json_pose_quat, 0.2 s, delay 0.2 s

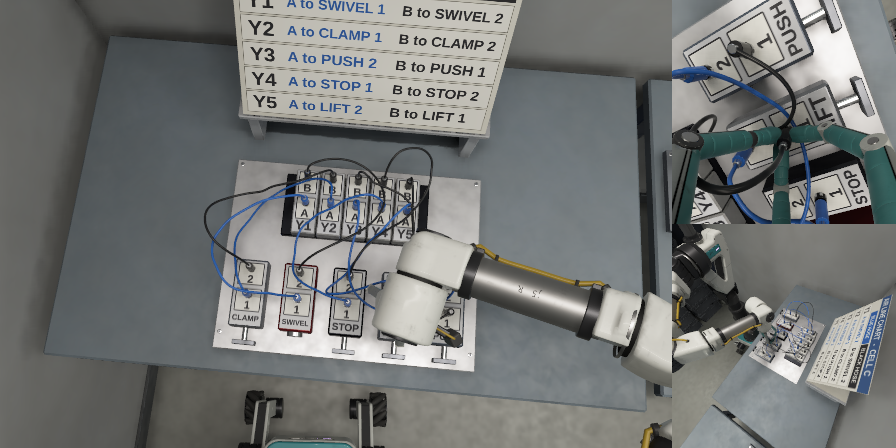R 423 -166 63, 13 -5 -99, -50 86 -11, 5, tips 0 -9 197, 8 7 198, -8 1 197. Base. Camera 310 -67 1083, 24 1 -97, 2 -100 -1
{"arm": {"position": [0.423, -0.166, 0.063], "rotation": [0.055, -0.261, 0.963, -0.042], "gripper": 0.005, "thumb": [0.000, -0.009, 0.197], "index": [0.008, 0.007, 0.198], "middle": [-0.008, 0.001, 0.197]}, "base": [0.000, 0.000, 0.000]}

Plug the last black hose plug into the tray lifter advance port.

{"arm": {"position": [0.423, -0.167, 0.066], "gripper": 0.020, "thumb": [0.000, 0.009, 0.190], "index": [-0.017, -0.010, 0.186], "middle": [0.017, -0.010, 0.186]}}
